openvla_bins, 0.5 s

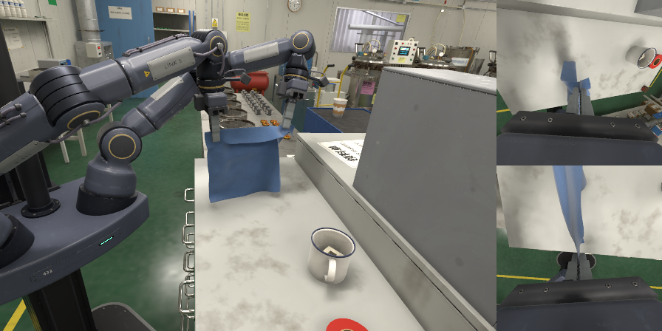R -88 -78 745, 1 89 45, 34 42 -84, 3. L 109 -119 809, -20 97 11, 16 14 -98, 3. Camera 456, 6 -90 -43

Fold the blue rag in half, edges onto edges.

128 128 128 130 127 129 0 126 129 127 144 178 92 13
